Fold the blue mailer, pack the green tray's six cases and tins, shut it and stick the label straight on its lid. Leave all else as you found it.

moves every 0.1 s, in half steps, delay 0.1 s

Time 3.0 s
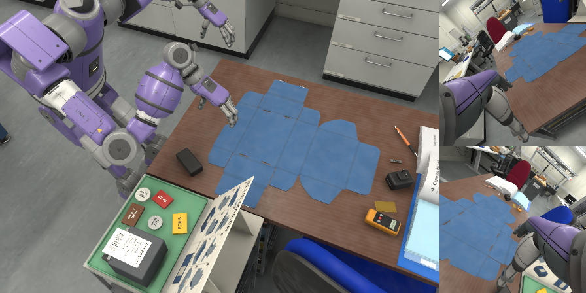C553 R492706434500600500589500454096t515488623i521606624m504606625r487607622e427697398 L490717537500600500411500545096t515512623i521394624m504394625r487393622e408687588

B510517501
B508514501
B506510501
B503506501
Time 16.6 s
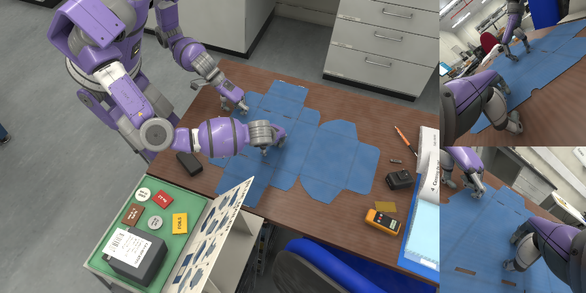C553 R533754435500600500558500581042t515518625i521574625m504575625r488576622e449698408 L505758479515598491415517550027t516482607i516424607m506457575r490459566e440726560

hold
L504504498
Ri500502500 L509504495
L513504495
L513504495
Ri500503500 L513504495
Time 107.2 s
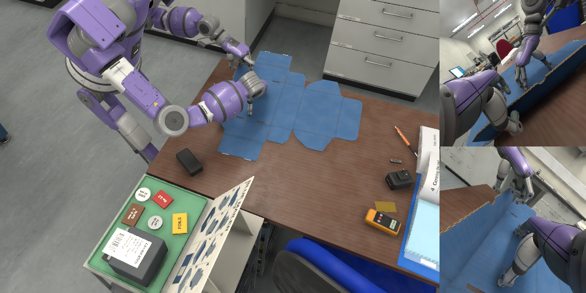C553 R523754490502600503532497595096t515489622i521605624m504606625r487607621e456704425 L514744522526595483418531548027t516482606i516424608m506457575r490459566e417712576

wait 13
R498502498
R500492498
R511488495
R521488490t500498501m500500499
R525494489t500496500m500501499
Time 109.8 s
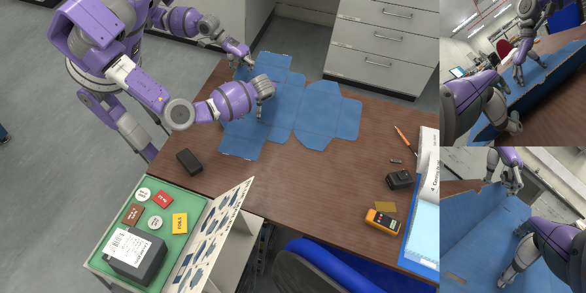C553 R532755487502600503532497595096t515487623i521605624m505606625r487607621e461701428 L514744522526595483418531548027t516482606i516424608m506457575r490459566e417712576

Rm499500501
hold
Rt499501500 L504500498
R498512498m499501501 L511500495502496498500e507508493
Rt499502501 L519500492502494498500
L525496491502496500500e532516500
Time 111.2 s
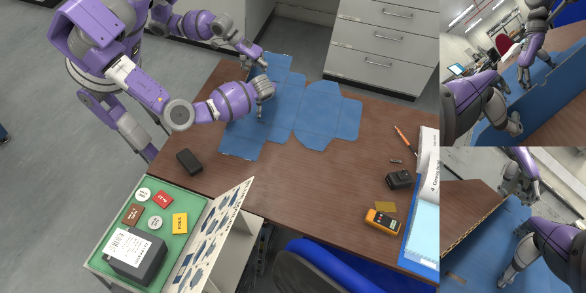C553 R532754487502600503532497595096t515487623i521605624m504607626r487607621e461701428 L527743518522597488415525547029t517484607i516424608m506457575r490459566e435721573

R498512500 L529514489504500504500t499498499
L527516489503500506500
Rm500499501 L527520489504500504500
Rm501498501 L525526491502500504500
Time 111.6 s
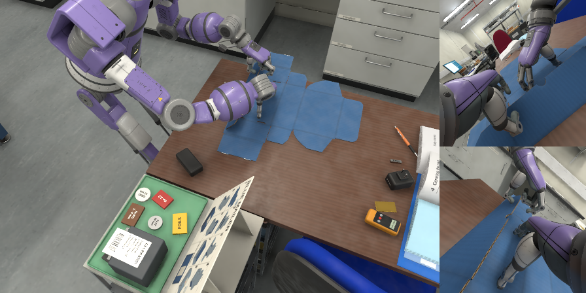C553 R532755487502600503532497595096t514488623i521605624m503608625r487607621e461701428 L533745516518598490414521547028t516483606i516424608m506457575r490459566e442723570

L521526494502500504500
Rt501502501 L512522497
Rt502502501m502496501 L508518499
hold
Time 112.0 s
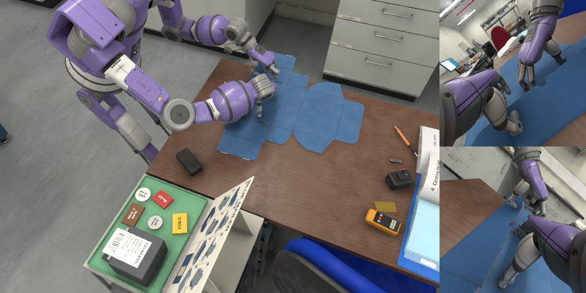C553 R532755487502600502533497594096t514487623i521605624m502609625r487607621e461701428 L536748515515598492414518547027t516482606i516424608m506457575r490459566e447724568

hold
Rt503502501m503495501 L494502503498500496500
L481492508497500494500
Rt503503501m503495501 L473486509
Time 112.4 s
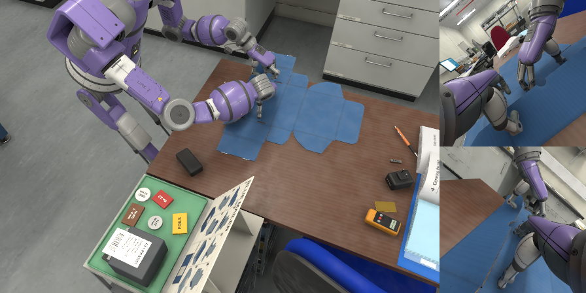C553 R532755487502600503533497594096t514487623i521605624m503608625r487607621e461701428 L535748515516598492414518547027t516481606i516424608m506457575r490459566e446724569

L469480510t500501501
Rm502495501 L466484512
Rm502494501 L464490512t500501501
L464496512
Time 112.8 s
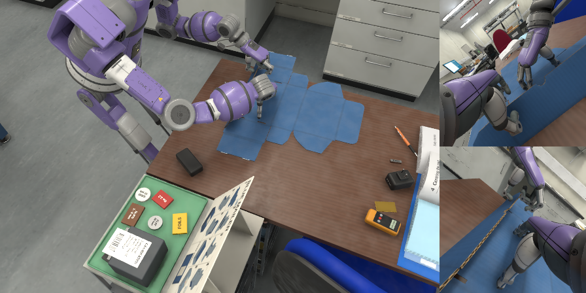C553 R532755487502600503533497594096t515487623i521605624m504608625r487607621e461701428 L529744517518598490414520547027t516482607i516424608m506457575r490459566e440722572

Rt502504501 L464500514
Rm502494501 L462506514
Rt502505502 L465506508t501500500
Rm502493501 L477506503
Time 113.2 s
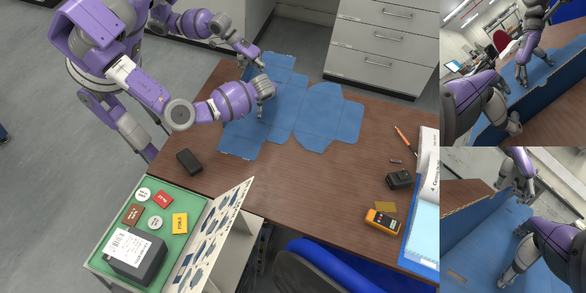C553 R532755487502600503533497595096t515487622i521605624m504608625r487607621e461701428 L522744520518598490414521547028t515483607i516424608m506457575r490459566e431719575

Rt502506502 L492502501
hold
Rt503506502m501494502
Rm500494502
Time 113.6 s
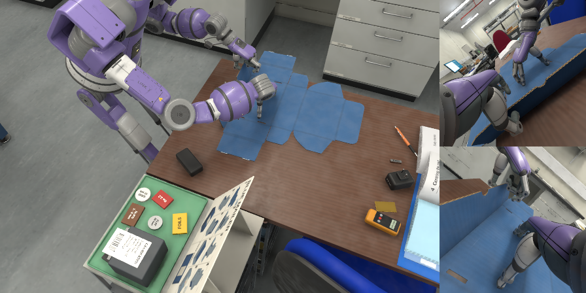C553 R532755487502600502532497595096t515488623i521605624m505607625r487607621e461701428 L519744520518598490414521547028t516483607i516424608m506457575r490459566e428717575

hold
L500500502
L489494505
L481486510
L486476512
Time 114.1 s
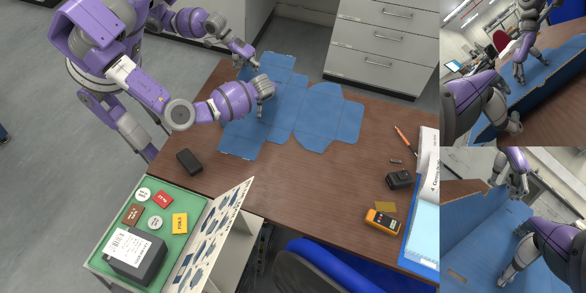C553 R532754487502600503532497595096t515488623i521605624m505606625r487607621e461701428 L517743521518598490414521547028t516483607i516424608m506457575r490459566e426716576

Rm500494502 L500476514
Rm500494501 L507484509
Rt502505501
Rm499494501
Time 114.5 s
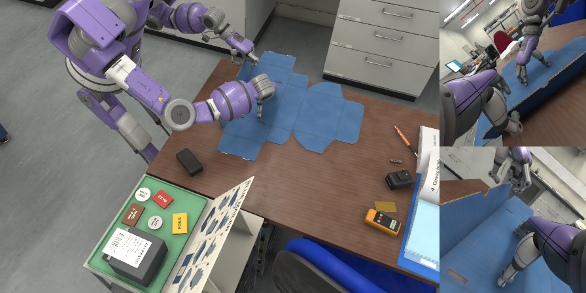C553 R532754487502600503532497595096t515488623i521605624m505606625r487607621e461701428 L517740523518598490414521547028t516483607i516424608m506457575r490459566e427715578

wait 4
Rt502506502
hold
hold
hold
Rt502506501
hold
hold
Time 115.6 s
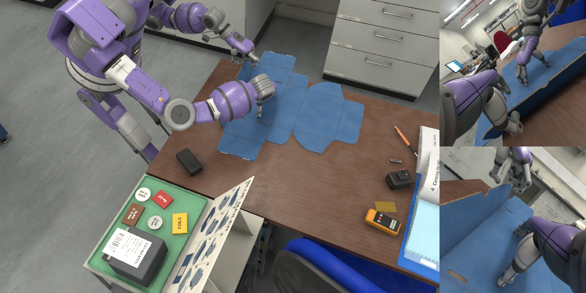C553 R532754487502600503532497595096t515489623i521605624m504606625r487607621e461701428 L517740523518598490414521547028t516483607i516424608m506457575r490459566e427715578

Rt501505501
Rt501503500
hold
hold
Rt501504501m500494501
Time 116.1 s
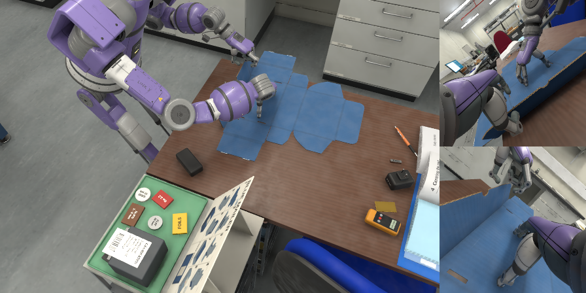C553 R532754487502600502532497595096t515489623i521605624m504606625r487607621e461701428 L517740523518598490414521547028t516483607i516424608m506457575r490459566e427715578

hold
hold
Rt501504501
Rm500495501
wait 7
Rm500495502
hold
hold
Rt500504501
hold
Rm500496501
hold
hold
hold
hold
Rm500496500
hold
hold
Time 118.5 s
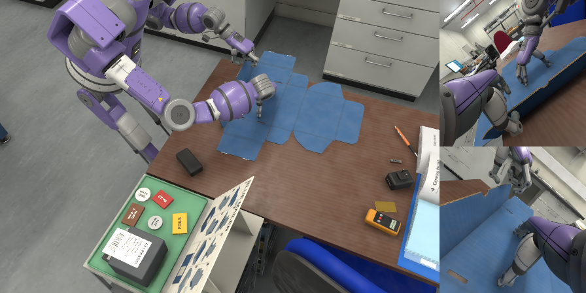C553 R532754487502600503532497595096t515489623i521605624m504606626r487607621e461701428 L517740523518598490414521547028t516483607i516424608m506457575r490459566e427715578

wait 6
Rm501496502
hold
hold
Rm500496501
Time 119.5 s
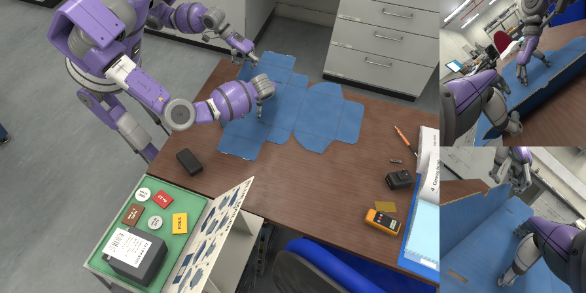C553 R532754487502600502532497595096t515490623i521605624m504606625r487607621e461701428 L517740523518598490414521547028t516483607i516424608m506457575r490459566e427715578

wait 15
Rt499504501
Rm500497501
hold
hold
hold
hold
hold
Rt500503501
hold
hold
hold
Rt500503500
hold
hold
hold
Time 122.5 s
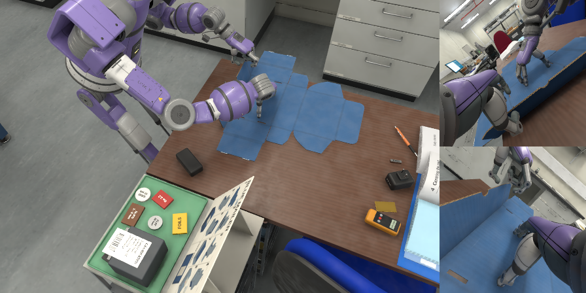C553 R532754487502600502532497595096t515490623i521605624m504606625r487607621e461701428 L517740523518598490414521547028t516483607i516424608m506457575r490459566e427715578

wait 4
Rm500497500
hold
hold
hold
Rm500496501
hold
hold
hold
Rm500496502
hold
hold
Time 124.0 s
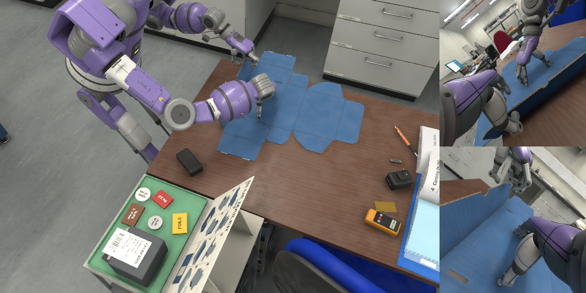C553 R532754487501600502532498595096t515490622i521605624m504607625r487607621e461701428 L517740523518598490414521547028t516483607i516424608m506457575r490459566e427715578

hold
hold
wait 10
L518492522500514500500
L535480542500526500500
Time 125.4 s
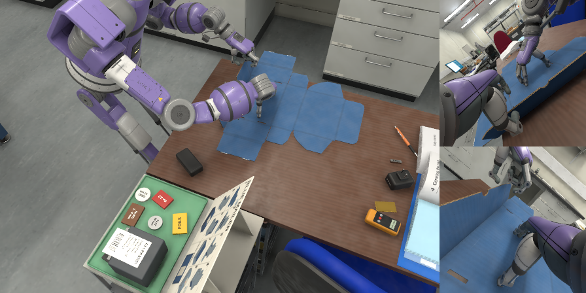C553 R532754487502600503532497595096t515490622i521605624m504607625r487607621e461701428 L517740523518598490414521548028t516483607i516424608m506457575r490459566e427715578

Rt500502501 L548476550500528500500
L553476543500522502500
L559472533502512502500
Rm500497500 L566470524502504502500
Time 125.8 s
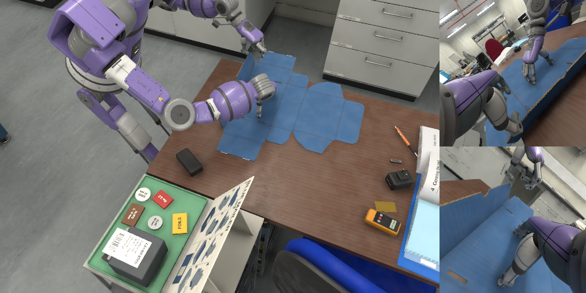C553 R532754487502600503532497595096t515489623i521605624m504606626r487607621e461701428 L527735533515598487424520562028t516483607i516424608m506457575r490459566e440706595

L571478512502498504500e574496503
L574490505502494504500
L577500495504492502500
L576508487504488502500
